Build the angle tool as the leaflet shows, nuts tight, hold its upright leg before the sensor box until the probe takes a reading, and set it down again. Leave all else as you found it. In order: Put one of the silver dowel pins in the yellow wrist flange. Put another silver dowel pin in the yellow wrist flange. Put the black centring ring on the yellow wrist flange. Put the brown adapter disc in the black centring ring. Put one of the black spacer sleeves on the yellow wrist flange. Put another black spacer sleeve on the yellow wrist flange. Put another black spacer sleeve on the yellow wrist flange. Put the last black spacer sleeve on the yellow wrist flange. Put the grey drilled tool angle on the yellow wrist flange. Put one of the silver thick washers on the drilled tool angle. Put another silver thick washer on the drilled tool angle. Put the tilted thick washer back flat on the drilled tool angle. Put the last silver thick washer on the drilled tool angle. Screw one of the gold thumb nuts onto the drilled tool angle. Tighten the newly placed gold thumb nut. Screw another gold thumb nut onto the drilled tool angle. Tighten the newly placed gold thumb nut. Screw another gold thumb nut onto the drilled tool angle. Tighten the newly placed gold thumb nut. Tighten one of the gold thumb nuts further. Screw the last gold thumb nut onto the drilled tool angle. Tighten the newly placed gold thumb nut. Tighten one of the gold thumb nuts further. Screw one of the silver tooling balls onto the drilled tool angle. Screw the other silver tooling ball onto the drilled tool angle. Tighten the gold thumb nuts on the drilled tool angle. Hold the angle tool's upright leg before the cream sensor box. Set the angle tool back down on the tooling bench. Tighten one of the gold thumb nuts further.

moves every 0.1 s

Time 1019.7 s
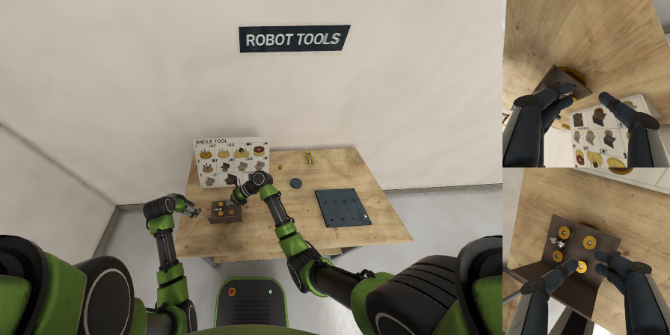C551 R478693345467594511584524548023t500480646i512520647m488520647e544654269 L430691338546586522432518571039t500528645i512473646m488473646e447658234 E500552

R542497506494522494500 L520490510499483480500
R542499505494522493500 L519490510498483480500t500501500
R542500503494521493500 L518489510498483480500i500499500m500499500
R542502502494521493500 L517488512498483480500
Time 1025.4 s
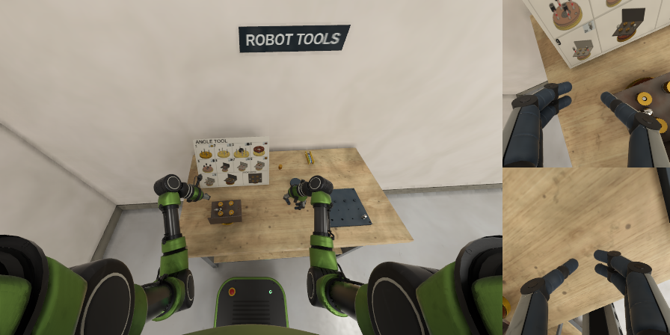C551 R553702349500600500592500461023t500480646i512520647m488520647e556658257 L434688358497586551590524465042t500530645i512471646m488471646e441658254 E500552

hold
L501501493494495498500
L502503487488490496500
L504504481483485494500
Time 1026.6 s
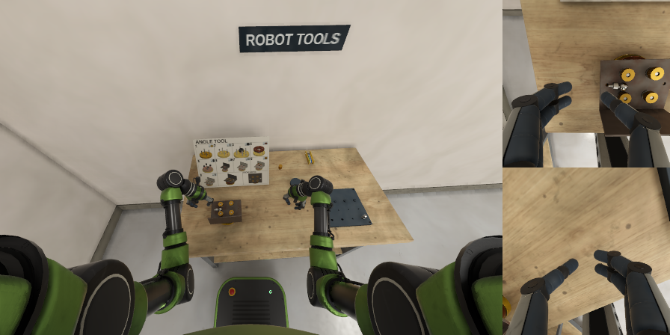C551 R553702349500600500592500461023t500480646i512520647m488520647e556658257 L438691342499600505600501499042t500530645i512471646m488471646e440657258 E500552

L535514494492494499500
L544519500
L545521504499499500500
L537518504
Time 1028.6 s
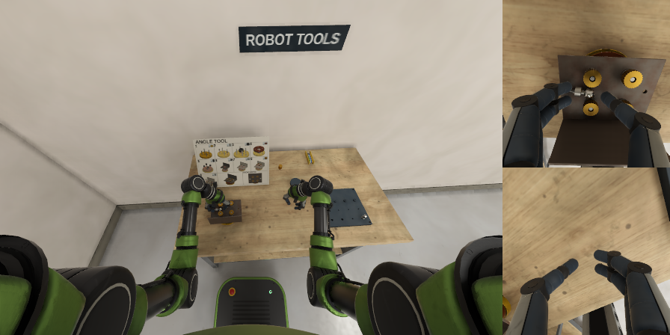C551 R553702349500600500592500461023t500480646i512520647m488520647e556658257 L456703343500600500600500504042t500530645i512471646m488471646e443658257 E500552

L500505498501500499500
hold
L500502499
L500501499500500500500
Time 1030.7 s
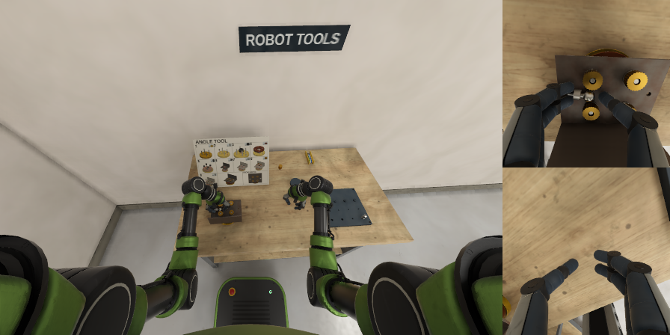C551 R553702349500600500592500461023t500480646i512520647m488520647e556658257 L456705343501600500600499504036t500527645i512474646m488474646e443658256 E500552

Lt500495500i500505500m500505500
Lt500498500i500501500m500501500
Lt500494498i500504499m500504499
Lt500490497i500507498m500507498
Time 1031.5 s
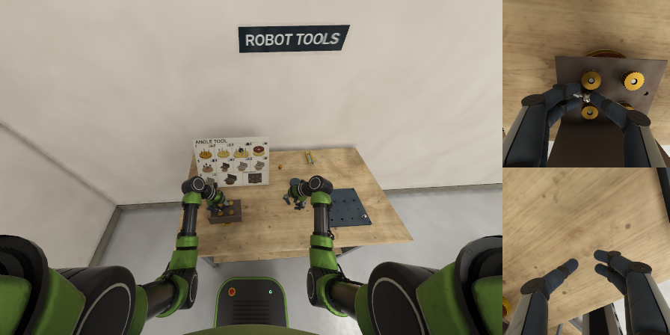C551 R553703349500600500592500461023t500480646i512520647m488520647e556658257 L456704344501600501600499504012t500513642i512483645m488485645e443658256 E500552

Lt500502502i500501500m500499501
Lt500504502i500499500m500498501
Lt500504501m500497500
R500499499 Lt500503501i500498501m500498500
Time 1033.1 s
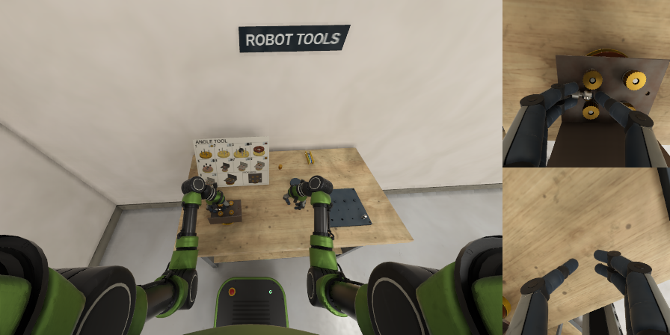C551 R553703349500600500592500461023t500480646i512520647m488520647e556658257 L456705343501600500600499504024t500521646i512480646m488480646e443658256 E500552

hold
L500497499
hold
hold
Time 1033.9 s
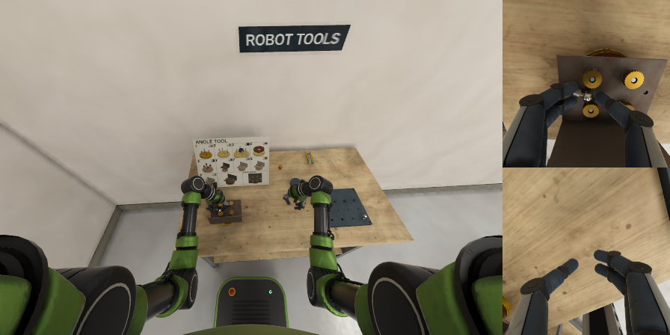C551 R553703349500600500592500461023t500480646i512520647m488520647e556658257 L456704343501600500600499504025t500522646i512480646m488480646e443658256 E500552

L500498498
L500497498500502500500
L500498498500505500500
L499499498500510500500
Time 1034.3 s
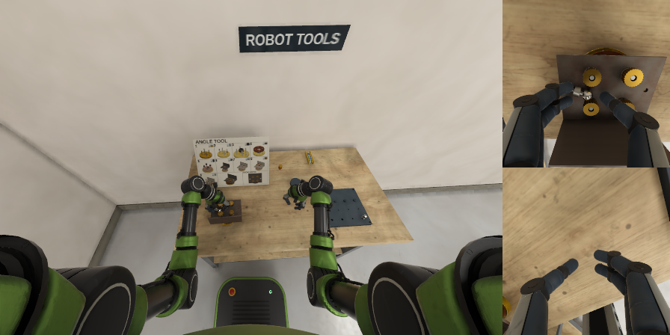C551 R553703349500600500592500461023t500480646i512520647m488520647e556658257 L456703343501600500600499502038t500528646i512473646m488473646e443658256 E500552

L499500498500513500500
L499501498500515500500
L499502499501514500500
L499504499501510500500
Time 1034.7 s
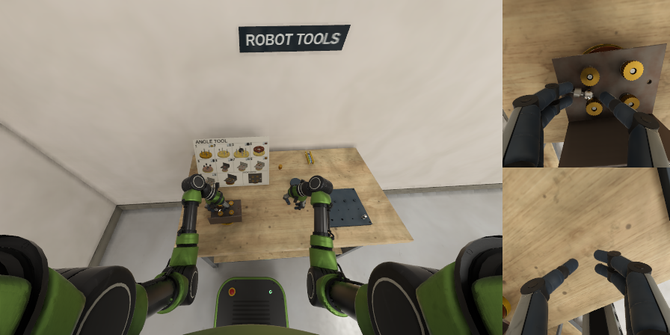C551 R553703349500600500592500461023t500480646i512520647m488520647e556658257 L456704342501600501599500486039t500528646i512473646m488473646e443657258 E500552

L500504499
L500504499
L500503499
L500503500
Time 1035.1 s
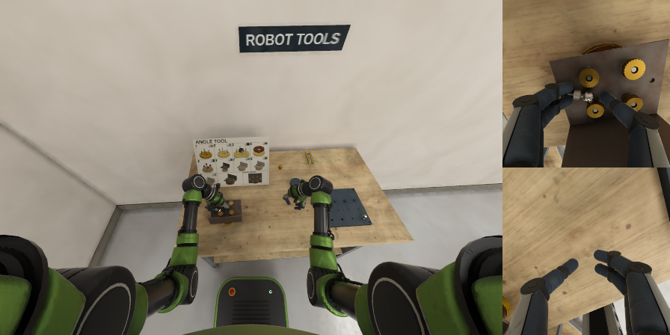C551 R553703349500600500592500461023t500480646i512520647m488520647e556658257 L456705342501600501599500483039t500528646i512473646m488473646e443657259 E500552

hold
hold
hold
hold
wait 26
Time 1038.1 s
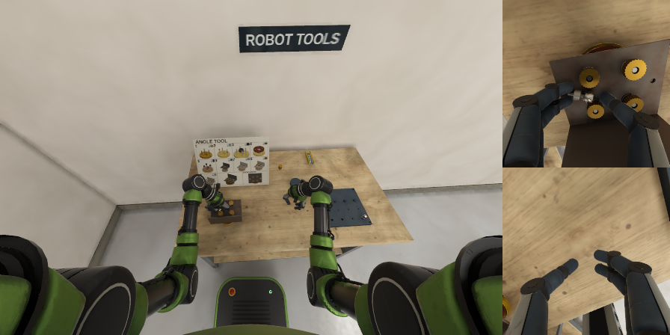C551 R553703349500600500592500461023t500480646i512520647m488520647e556658257 L456705343501600501599500483039t500528645i512473646m488473646e443657259 E500552

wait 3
L499501498
hold
L499501497
L499501497
hold
hold
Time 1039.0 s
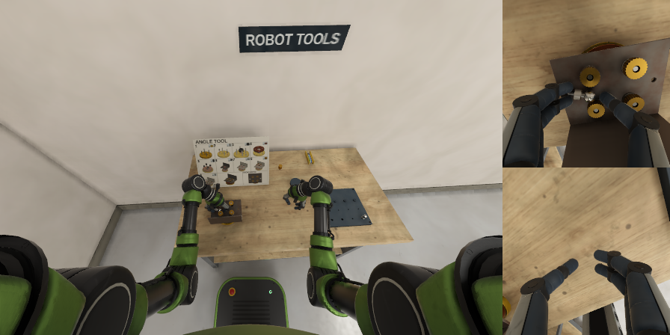C551 R553703349500600500592500461023t500480646i512520647m488520647e556658257 L456705342501600501599500483039t500528645i512473646m488473646e443657258 E500552

hold
hold
Lt500496500i500503500m500503500
Lt500495500i500504500m500504500
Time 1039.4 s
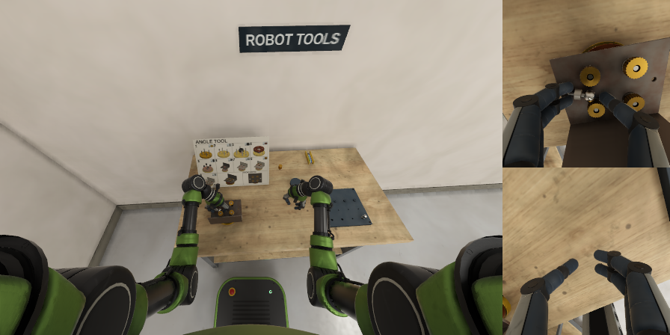C551 R553703349500600500592500461023t500480646i512520647m488520647e556658257 L456705342501600501599499483036t500527645i512474646m488474646e443657259 E500552

Lt500495500
Li500504500m500504500
Lt500497499i500502500m500502500
Lt500496499i500503500m500503500
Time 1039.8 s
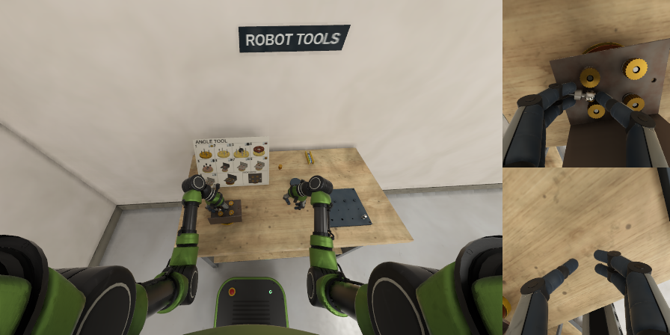C551 R553703349500600500592500461023t500480646i512520647m488520647e556658257 L456705342501600501599499483028t500523645i512477646m488478646e443657258 E500552

Lt500496499
L500501498
Li500503500m500502500
Lt500498500
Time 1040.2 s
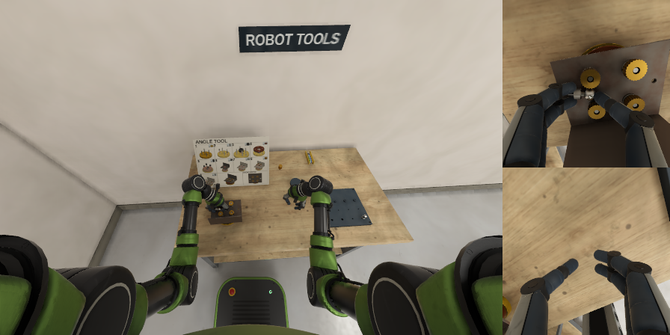C551 R553703349500600500592500461023t500480646i512520647m488520647e556658257 L456705342500600501599500483025t500520644i512477646m488480646e443657258 E500552

hold
Lt500497500
Lt500499500i500502500m500501500
L500501499500501500500
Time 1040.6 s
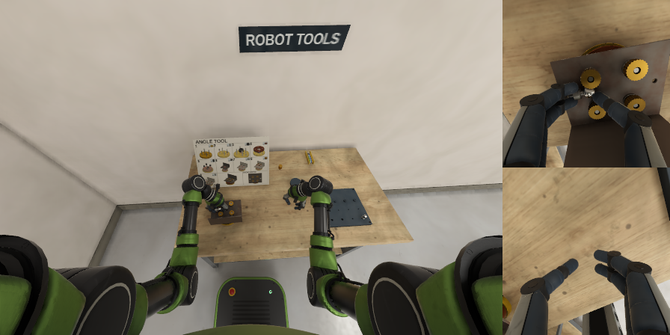C551 R553703349500600500592500461023t500480646i512520647m488520647e556658257 L456705342500600501599500483021t500518644i512480646m488481646e443657258 E500552

Lt500502500
Lm500499500
Li500499500
hold
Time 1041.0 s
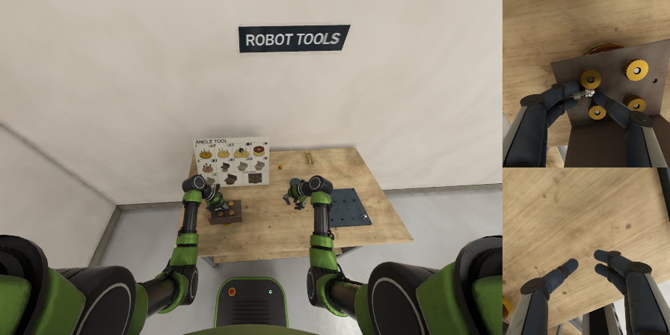C551 R553703349500600500592500461023t500480646i512520647m488520647e556658257 L456705342500600501598500483022t500520644i512480646m488480646e443657258 E500552

Lt500501501m500499501
Lm500500501
Lt500499500i500501500m500501500
Lt500499500
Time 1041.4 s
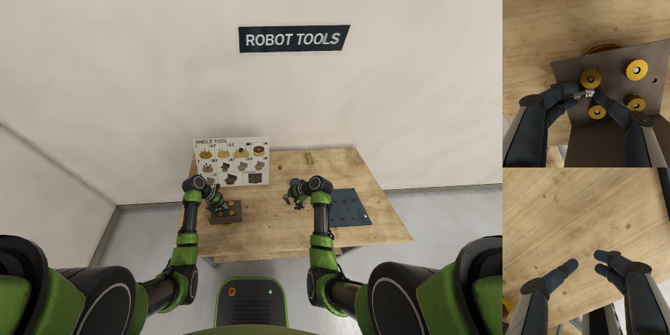C551 R553703349500600500592500461023t500480646i512520647m488520647e556658257 L456705342500600501598500482023t500520645i512480646m488481646e443657259 E500552

L500501499500500500500
Lm500499500
Lt500501500i500500501
hold
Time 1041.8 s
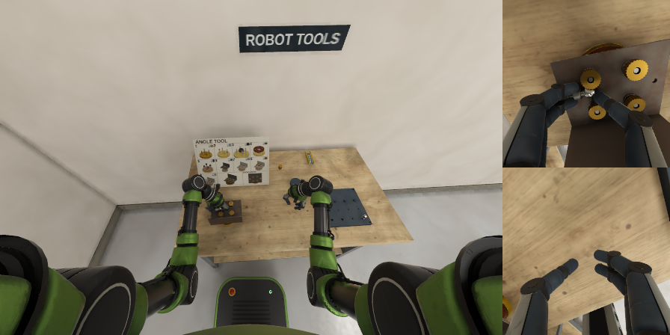C551 R553703349500600500592500461023t500480646i512520647m488520647e556658257 L456705342500600500598500482022t500520645i512480646m488480646e443657259 E500552

Li500499500
hold
Lt500501501
hold
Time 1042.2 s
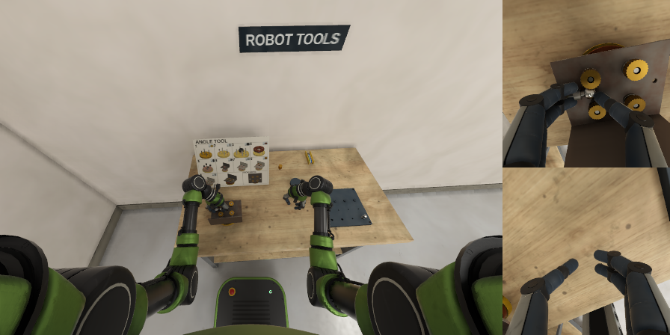C551 R553703349500600500592500461023t500480646i512520647m488520647e556658257 L456705342500600501598500482024t500521645i512480646m488480646e443657259 E500552

Lt500498500i500502500m500502500
Lt500501501i500499501m500499501
hold
hold
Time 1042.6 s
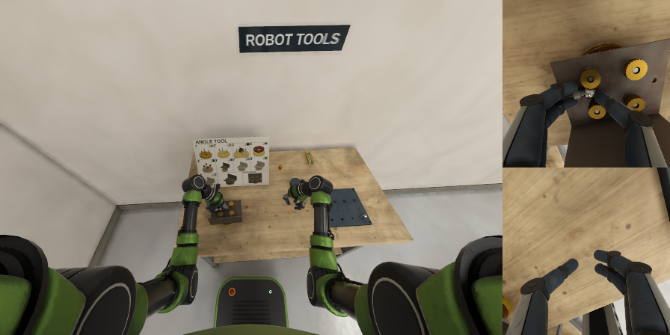C551 R553703349500600500592500461023t500480646i512520647m488520647e556658257 L456705342501600501598500482025t500522646i512479647m488479647e443657259 E500552

Lt500501500
hold
hold
hold
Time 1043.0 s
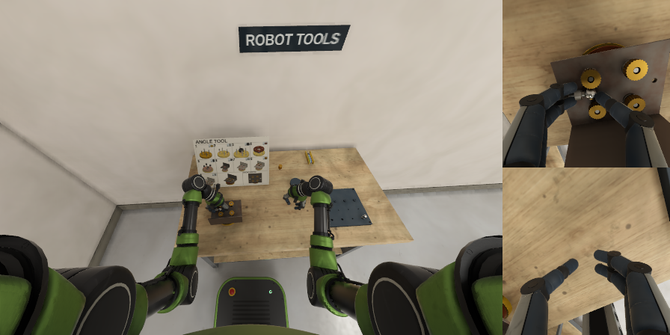C551 R553703349500600500592500461023t500480646i512520647m488520647e556658257 L456705342500600501598500482026t500522645i512478647m488479647e443657259 E500552

hold
hold
hold
hold
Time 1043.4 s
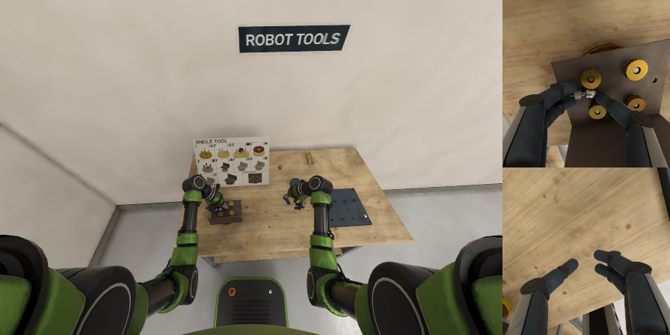C551 R553703349500600500592500461023t500480646i512520647m488520647e556658257 L456705342500600501598500482026t500522645i512478647m488479647e443657259 E500552

hold
hold
hold
hold
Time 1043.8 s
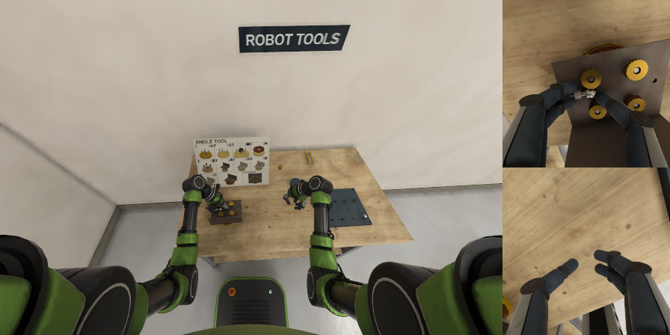C551 R553703349500600500592500461023t500480646i512520647m488520647e556658257 L456705342500600501598500482026t500522645i512478647m488479647e443657259 E500552

hold
hold
hold
hold
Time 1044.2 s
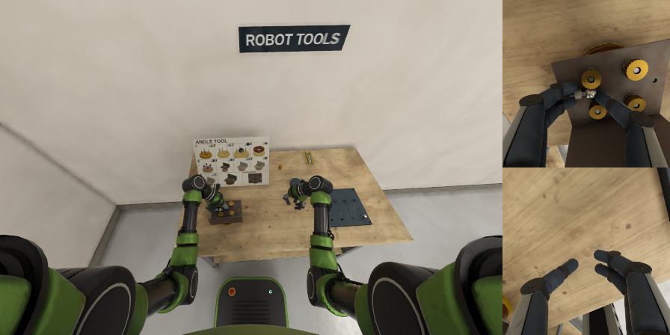C551 R553703349500600500592500461023t500480646i512520647m488520647e556658257 L456705342500600501598500482027t500522645i512478647m488479647e443657259 E500552

hold
hold
hold
hold
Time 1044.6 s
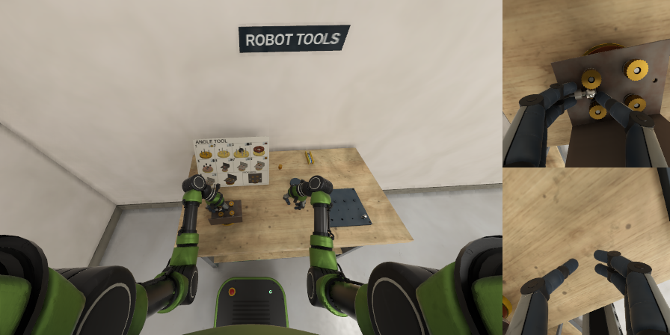C551 R553703349500600500592500461023t500480646i512520647m488520647e556658257 L456705342500600501598500482026t500522645i512478647m488479647e443657259 E500552

hold
hold
hold
hold
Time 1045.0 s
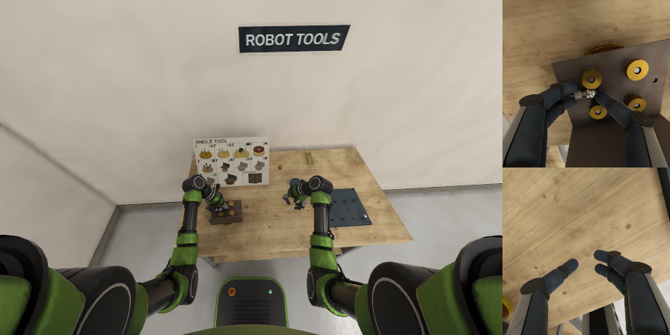C551 R553703349500600500592500461023t500480646i512520647m488520647e556658257 L456705342500600501598500482026t500522645i512478647m488479647e443657259 E500552

hold
hold
hold
hold
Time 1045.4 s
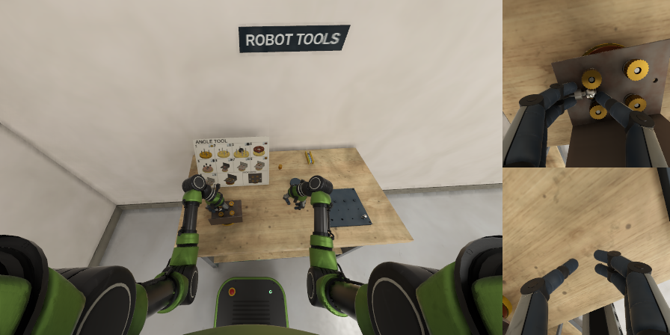C551 R553703349500600500592500461023t500480646i512520647m488520647e556658257 L456705342500600501598500482026t500522645i512478647m488479647e443657259 E500552

hold
hold
hold
hold
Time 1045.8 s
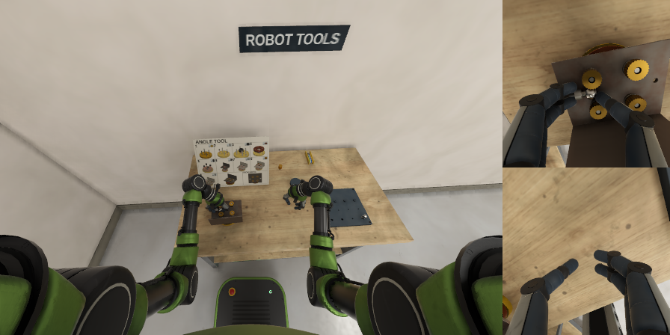C551 R553703349500600500592500461023t500480646i512520647m488520647e556658257 L456705342500600501598500482027t500522645i512478647m488479647e443657259 E500552

hold
hold
hold
hold
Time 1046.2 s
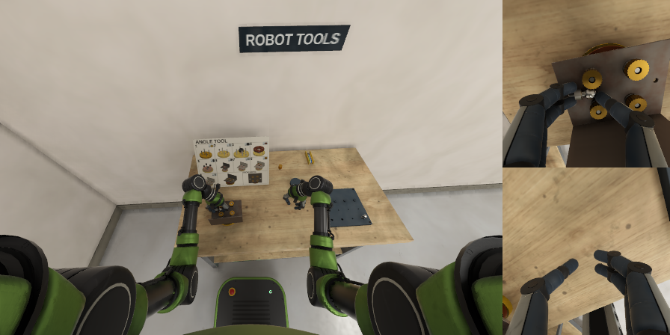C551 R553703349500600500592500461023t500480646i512520647m488520647e556658257 L456705342500600501598500482027t500522645i512478647m488479647e443657259 E500552

hold
hold
hold
hold
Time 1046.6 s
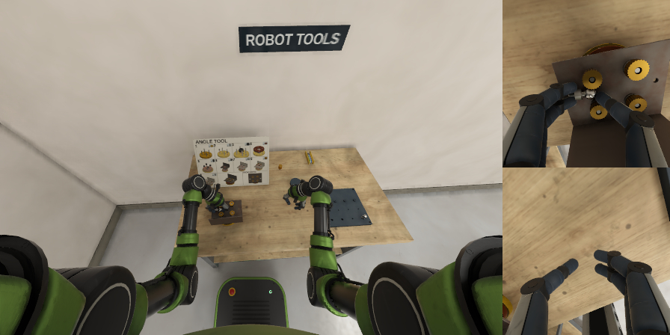C551 R553703349500600500592500461023t500480646i512520647m488520647e556658257 L456705342500600501598500482027t500522645i512478647m488479647e443657259 E500552

hold
hold
hold
hold
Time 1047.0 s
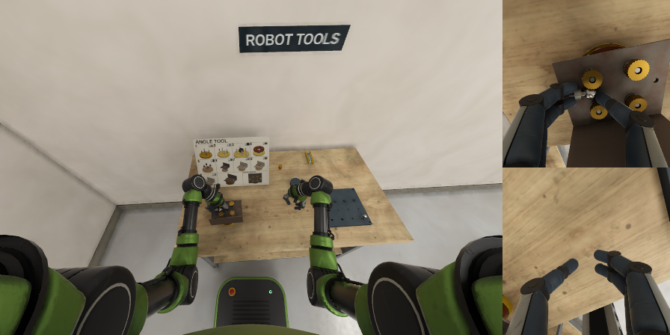C551 R553703349500600500592500461023t500480646i512520647m488520647e556658257 L456705342500600501598500482027t500522645i512478647m488479647e443657259 E500552

hold
hold
hold
hold
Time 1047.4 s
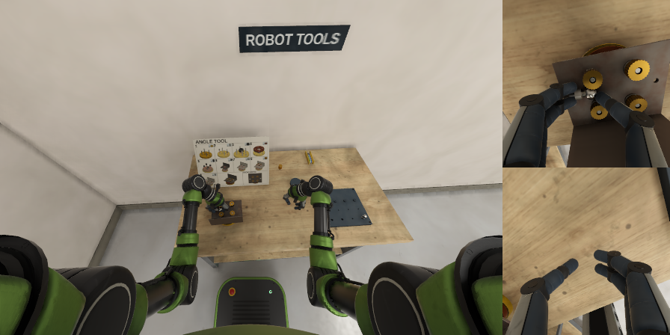C551 R553703349500600500592500461023t500480646i512520647m488520647e556658257 L456705342500600501598500482027t500522645i512478647m488479647e443657259 E500552

hold
Li500501500
hold
hold
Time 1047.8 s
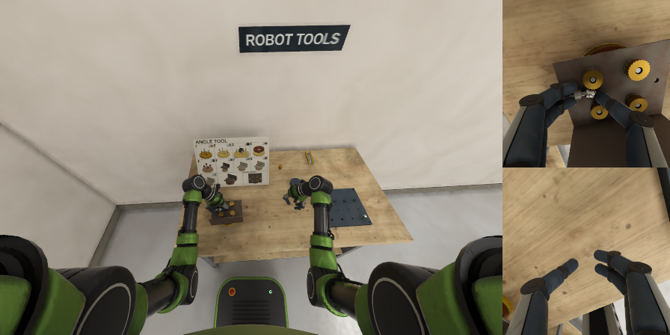C551 R553703349500600500592500461023t500480646i512520647m488520647e556658257 L456705342500600501598500482026t500522645i512479647m488479647e443657259 E500552

hold
hold
hold
hold
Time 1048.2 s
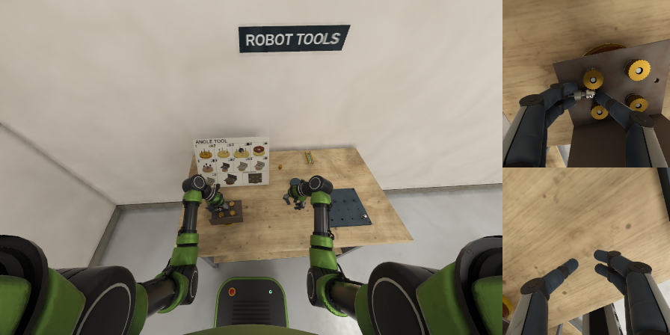C551 R553703349500600500592500461023t500480646i512520647m488520647e556658257 L456705342500600500598500483026t500522645i512479647m488479647e443657259 E500552

hold
hold
hold
hold
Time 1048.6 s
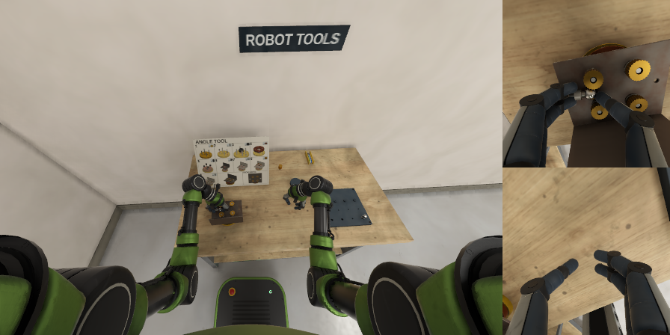C551 R553703349500600500592500461023t500480646i512520647m488520647e556658257 L456705342500600500598500483026t500522645i512479647m488479647e443657259 E500552

hold
hold
hold
Lt500501500i500499500m500499500
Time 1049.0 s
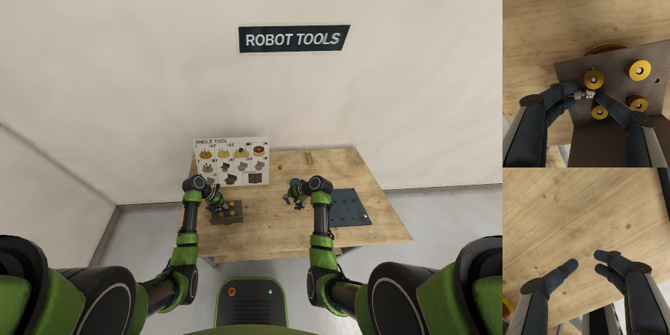C551 R553703349500600500592500461023t500480646i512520647m488520647e556658257 L456705342500600500598500483026t500522645i512479647m488479647e443657259 E500552

Lt500505500i500495500m500495500
L500501499
hold
hold
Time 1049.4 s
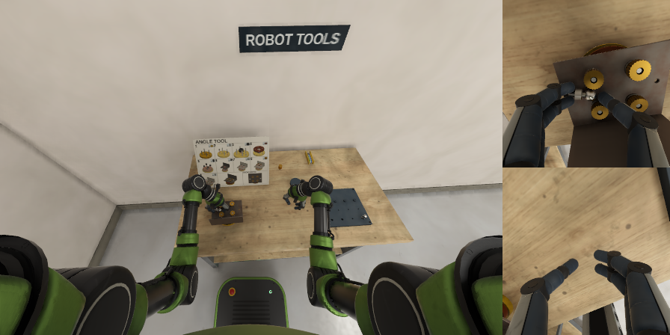C551 R553703349500600500592500461023t500480646i512520647m488520647e556658257 L456705342500600500598500483034t500526645i512475646m488475646e443657259 E500552

Li500499500
hold
hold
L500501499500498500500
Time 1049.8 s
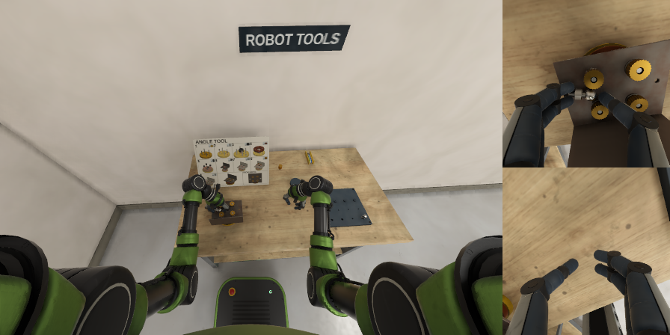C551 R553703349500600500592500461023t500480646i512520647m488520647e556658257 L456705342500600500598500482036t500527645i512474646m488474646e443657259 E500552

L500501500500496500500
L500500500500492500500
L500500501500489500500m500501500
L500500501501486500500t500498500i500502500m500502500
